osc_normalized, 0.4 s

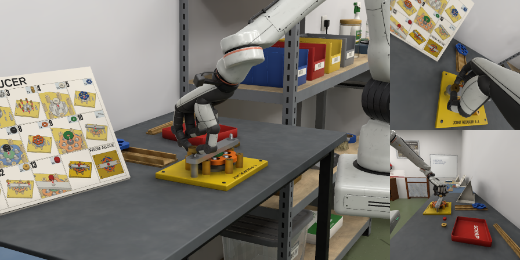R 517 227 74, 0 0 -100, 81 -59 0, 10, tips 24 44 154, 26 88 156, 9 63 91, -14 58 81, -31 59 73. Base. Camera 159 1693 501, 23 -94 -24, -97 -24 0

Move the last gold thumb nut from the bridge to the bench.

[0.000, -0.004, 0.021, 0.000, 0.000, 0.000, 1.00, 0.000, 0.000, 0.000, 0.000, 0.000, 0.000, 0.000, 0.006, -0.005, 0.001, 0.018, -0.009, 0.000, 0.000, 0.000, 0.000, 0.000, 0.000]
